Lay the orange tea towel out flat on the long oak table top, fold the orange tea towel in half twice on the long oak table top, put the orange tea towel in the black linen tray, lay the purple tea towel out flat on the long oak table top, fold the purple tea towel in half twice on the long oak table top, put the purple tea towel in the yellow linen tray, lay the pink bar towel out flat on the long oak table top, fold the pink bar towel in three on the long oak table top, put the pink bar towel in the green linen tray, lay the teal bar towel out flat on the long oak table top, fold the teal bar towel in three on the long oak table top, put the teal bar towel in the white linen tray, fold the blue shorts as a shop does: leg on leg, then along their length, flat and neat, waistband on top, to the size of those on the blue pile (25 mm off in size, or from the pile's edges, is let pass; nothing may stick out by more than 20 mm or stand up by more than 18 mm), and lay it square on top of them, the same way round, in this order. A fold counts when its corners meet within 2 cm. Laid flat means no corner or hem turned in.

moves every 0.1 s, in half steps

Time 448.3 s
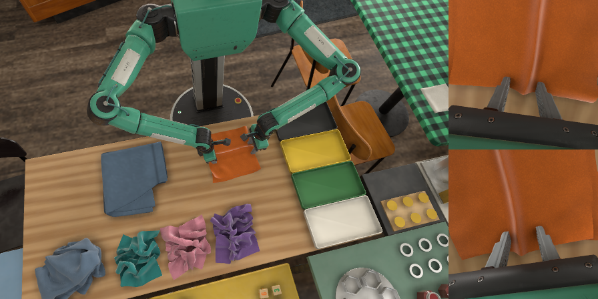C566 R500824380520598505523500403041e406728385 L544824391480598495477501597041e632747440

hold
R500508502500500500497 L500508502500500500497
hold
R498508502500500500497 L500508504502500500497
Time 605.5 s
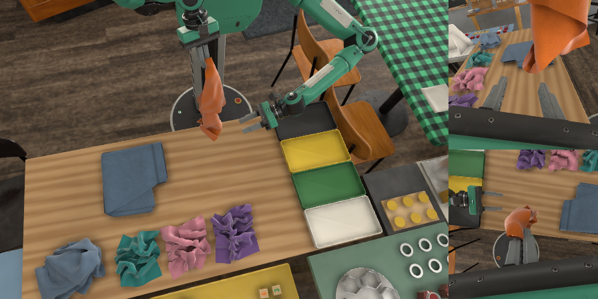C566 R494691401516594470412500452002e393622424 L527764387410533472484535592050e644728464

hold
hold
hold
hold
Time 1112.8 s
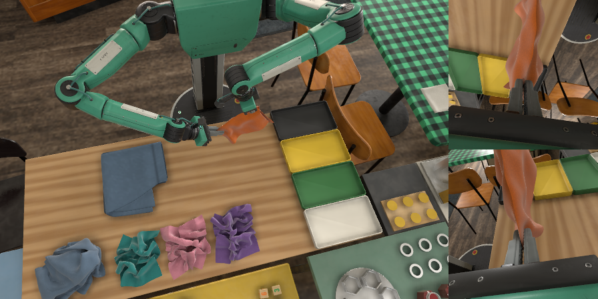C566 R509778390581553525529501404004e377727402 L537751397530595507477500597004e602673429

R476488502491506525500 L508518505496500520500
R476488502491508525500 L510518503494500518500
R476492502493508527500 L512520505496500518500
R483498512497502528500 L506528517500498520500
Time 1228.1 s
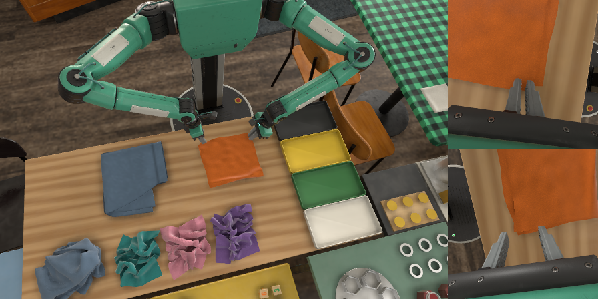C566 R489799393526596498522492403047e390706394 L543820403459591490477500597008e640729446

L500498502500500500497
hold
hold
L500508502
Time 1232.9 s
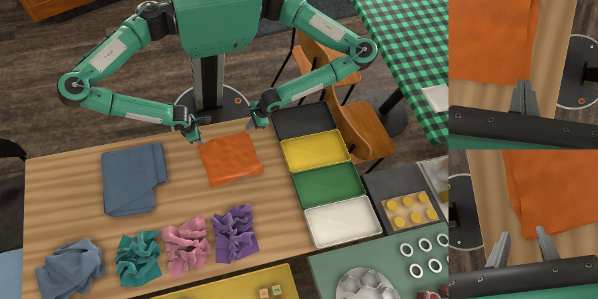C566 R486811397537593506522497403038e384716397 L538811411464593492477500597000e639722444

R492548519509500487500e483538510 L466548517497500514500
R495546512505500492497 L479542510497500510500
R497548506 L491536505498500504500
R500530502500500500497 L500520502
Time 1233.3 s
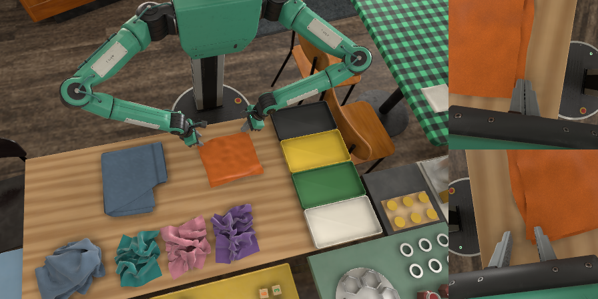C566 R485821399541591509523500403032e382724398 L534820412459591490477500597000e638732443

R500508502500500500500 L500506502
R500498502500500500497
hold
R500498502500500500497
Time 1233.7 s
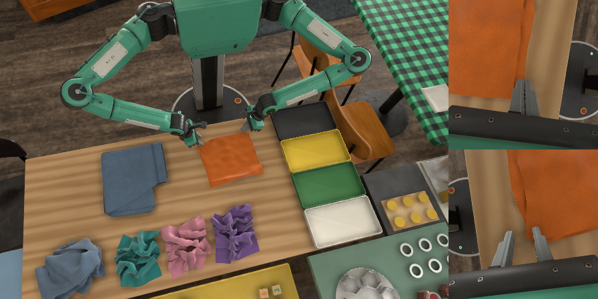C566 R485821399541591510523500403026e383725398 L534820412459591490477500597000e638733443

hold
R502498502500500500497
R502498502
R500498502500500500497
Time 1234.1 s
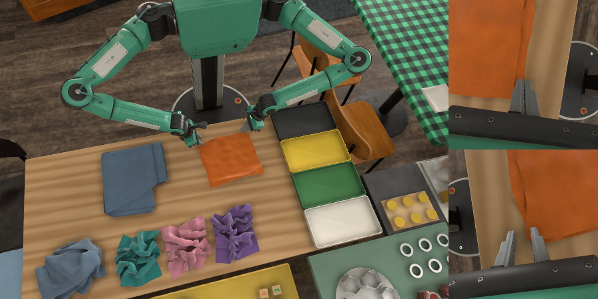C566 R485821399541591510523500403020e383725398 L534820412459591490477500597000e638733443

hold
R500498502498500500497
hold
R500500502500500500497
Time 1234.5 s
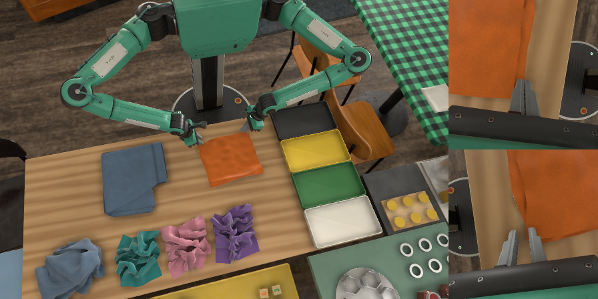C566 R485821399541591509523500403014e382725398 L534820412459591490477500597000e638733443

hold
R502498502500500500497
hold
R500498502500500500497
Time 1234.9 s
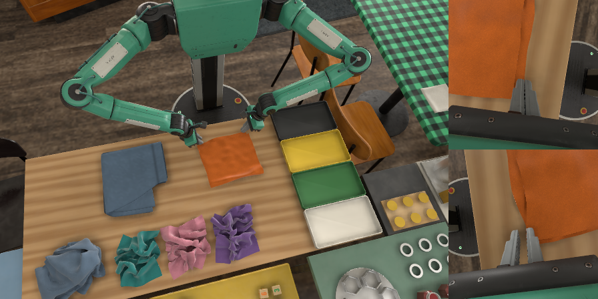C566 R486821399541591509523500403007e382725398 L534820412459591490477500597000e638733443

hold
R500498502500500500497
hold
hold
R502504502 L500504502
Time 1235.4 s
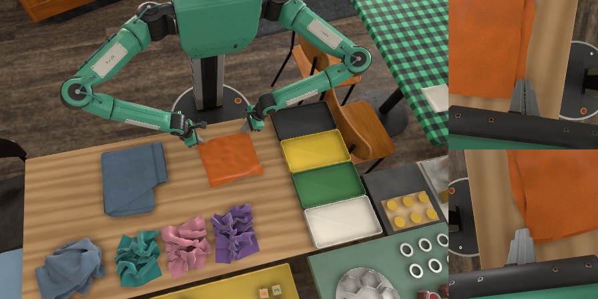C566 R485821399541591510523500403000e382725398 L534820412459591490477500597000e638733443

R502510500 L500512504
R502514500 L500518504
R502512500 L499520506e494508495
R502508500 L499514506
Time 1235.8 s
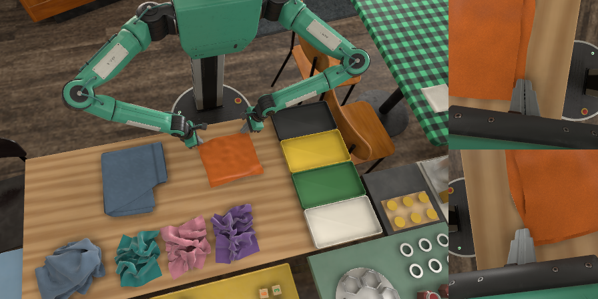C566 R486823399541591510523500403000e383726397 L534823413459591490477500597000e637734443

L502506504
R500506502
hold
hold
R496506500
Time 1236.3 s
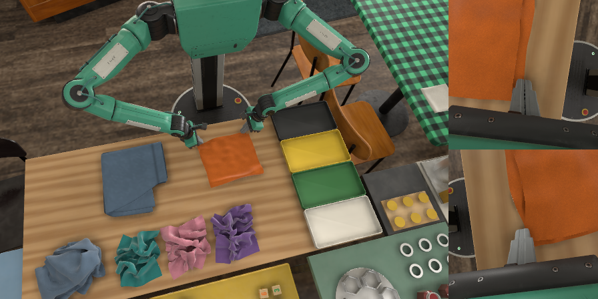C566 R486823399541591509523500403000e383726397 L534823413459590490477501597000e637734443

R492506497e493510505
R488506495e485514511
R486504495e487514511
R488504497e491508507
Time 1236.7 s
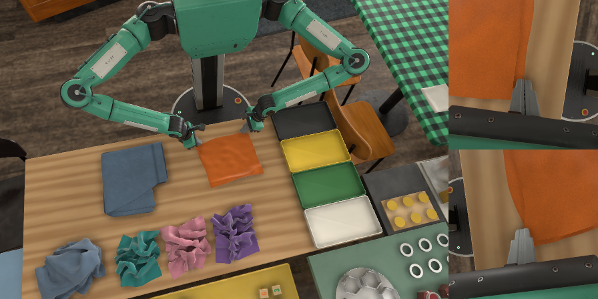C566 R484823397542590509523500403000e381728399 L534823413459590490477501597000e637734443

Re500506502
hold
hold
R492504499
R488504499
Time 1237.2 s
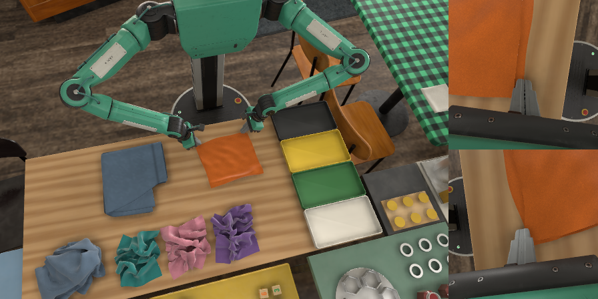C566 R483823397542590510523500403000e380728400 L534823413459590490477501597000e637734443

R486504497
R486504497
R490504499
hold
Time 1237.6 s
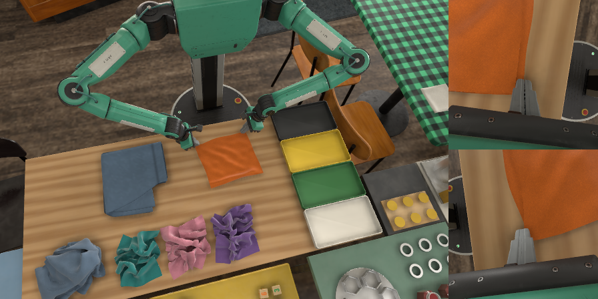C566 R481823396542590510523500403000e378728401 L534823413459590490477501597000e637734443

hold
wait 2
R494472501 L504470504
R494442501500498502500 L506436505500498498500
R507438489498486502500 L499432506500486498500
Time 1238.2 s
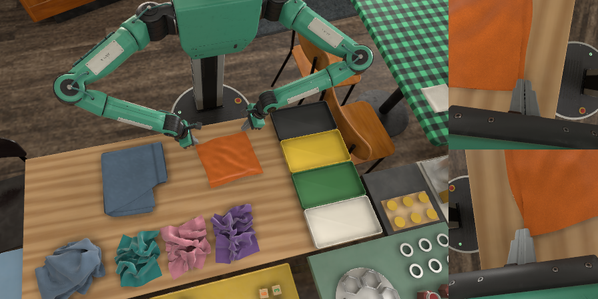C566 R481816396541591510524500403000e376725403 L535815413460591489475501597000e639731444

R521456474498474504500 L493454509502474498500e498484498
R528468465497468506500 L491468507502468496500
R528468465497468506500 L491470505502468496500
R525468466498468504500e543478470 L491470507502468496500
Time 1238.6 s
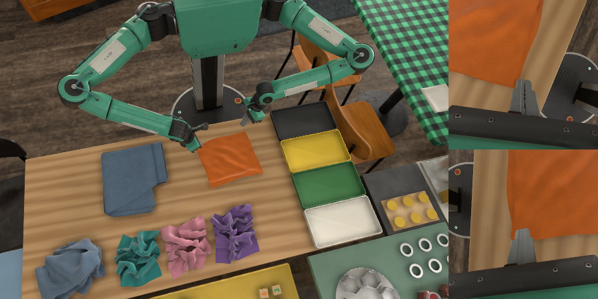C566 R486809388534592517546499411000e383721398 L533808414465592482454500589000e638729443

R525468468498468504500 L491470511502468496500
R525468466498468504500 L491468511502468496500
R525470466498468504500 L491470509502466496500
R525468466498466504500 L489470509502466496500
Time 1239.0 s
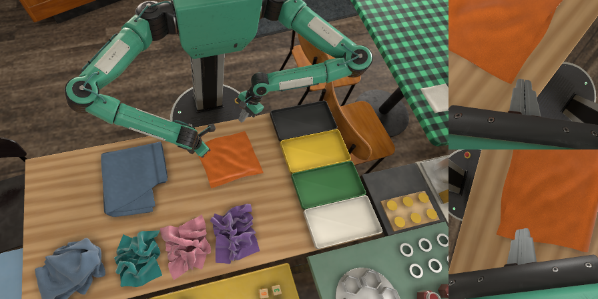C566 R491802381527593523566500425000e392717392 L531802416473593476433500574000e636729441

R525470466498466504500 L487472507502468496500e474494473
R531482471498468502500 L484482500500468496500e469502469
R536494477498466502500 L479494492500466498500e463512466
R536500479500464502500 L475500487500464500500e461518466
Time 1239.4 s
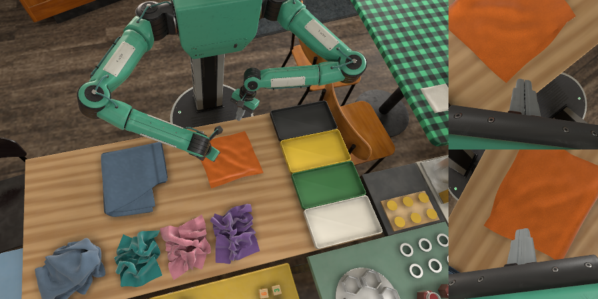C566 R498799374519594528583500444000e402717387 L527799415481594471417500555000e629730434

R534500477500464500500 L475500486500464500500e459518468
R534500477500466500500 L475500486500466500500e459518470
R536498477500466500500 L475500486498466500500e459520472
R539498476500466500500 L475500487498464500500e459520472
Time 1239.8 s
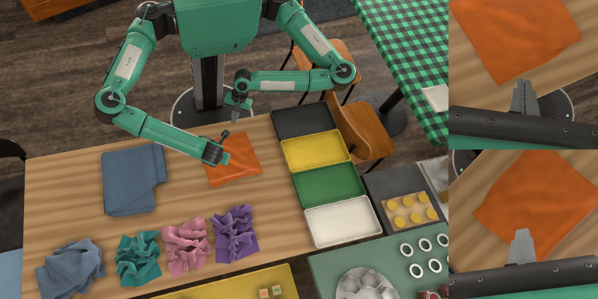C566 R506799369511594533595500468000e415718382 L522799412489594467405500532000e620734428

R537496475498466500500 L477500488500466500500e458516474
R536498477498466500500 L477500486500466500500e458516476
R536498477500464500500 L475498487500464500500e456516476
R534500479500464500500 L475498487500464500500
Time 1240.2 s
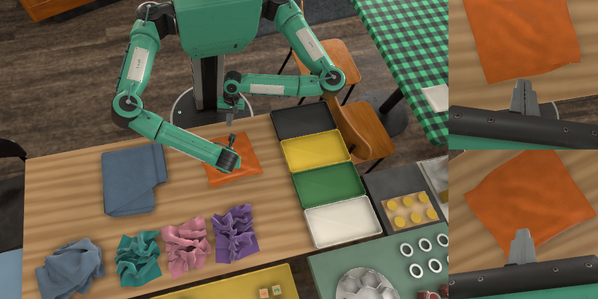C566 R514799363502594535600500494000e429720380 L517799408498594466400500506000e610737422

R534500477498466500500 L477498488500466500500
R537498475498466500500 L477496488498466500500
R539500476500466500500 L477496488498466500500
R538500478500464500500 L475498489500464500500
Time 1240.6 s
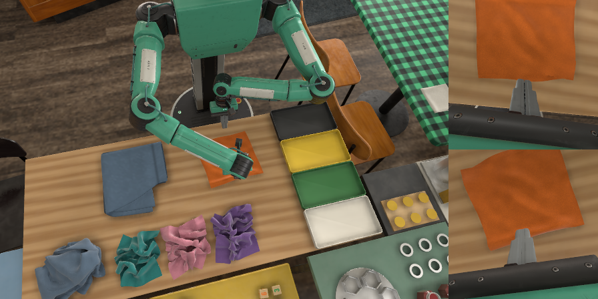C566 R522800358493594534598500520000e443722379 L512799405507594466402500480000e601741418

R534500479498466500500 L477498490500466500500
R521498488498480500500 L484498494500480500500
R506498497
hold
hold
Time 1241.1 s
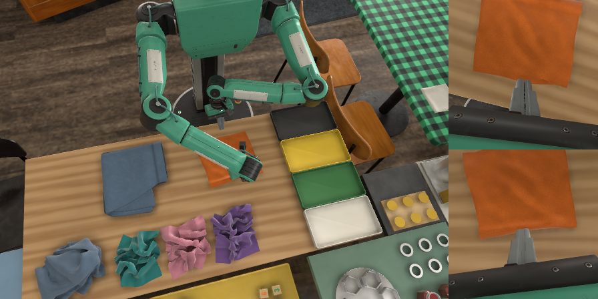C566 R525800355489594532595500532000e451724379 L509799404511594468405500468000e595743416

hold
hold
hold
R500498500
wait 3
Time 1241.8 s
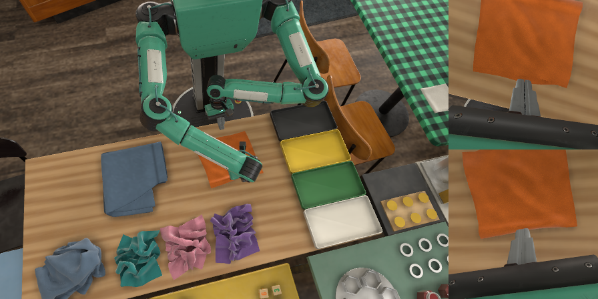C566 R525800355489594532595500531000e452724379 L509799404511594468405500468000e595743416

R500498502500500500540 L500498502498500500540
R500498502500500500540 L500498502498500500540
R500498502500500500540 L500498502500500500538
R500500502500500500526
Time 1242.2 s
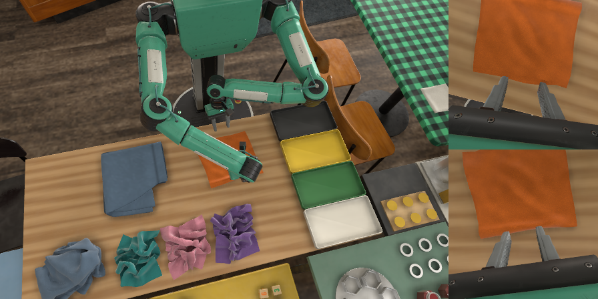C566 R525800355489594533595500531047e452724379 L509798404511594467405500468048e595743416

hold
hold
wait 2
R497516506498498500500 L500518500500498500500
R497534508e510516501 L500538500
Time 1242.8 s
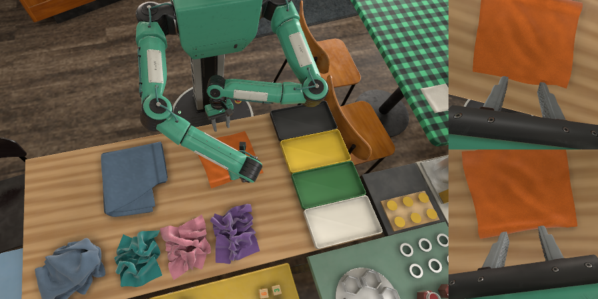C566 R525801355489594532595500532047e452724379 L509800404511594467405500467048e595744416

R497544510500498500500 L500546500
R499542508500498500500 L498544500500498500500
R499544508 L498546500
R501542508500498500500 L498544500
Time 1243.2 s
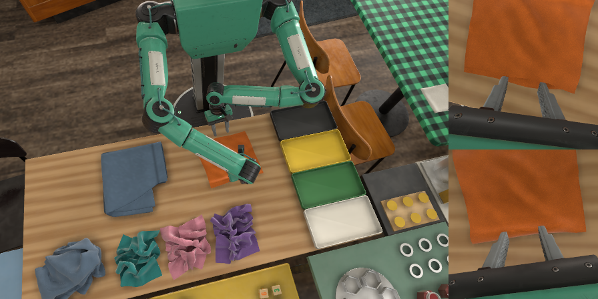C566 R525811356488594532594500533047e453729380 L509810403512594468406501466048e594749418

R501542508 L500544502498498500500
R499540508500498500500 L500538500e498516504
R497526506 L500522500e500508502
Le502502500
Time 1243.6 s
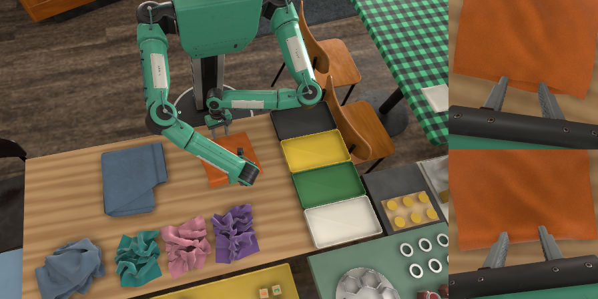C566 R525819357488594532594500534047e454734381 L509818403513594467406500465048e593753418

L500498502
hold
hold
hold
R502504502 L500506502
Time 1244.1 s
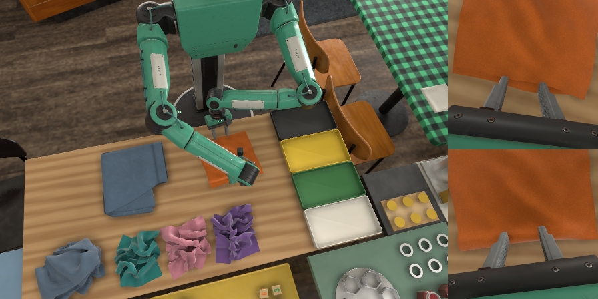C566 R525819357488594532594500534047e454734381 L509818403512594467406500465048e593753418

R502512502500498500500 L500514500500498500500
R502516504 L500516498
R502516504498498500500 L500516498500498502500
R502518504 L500518500
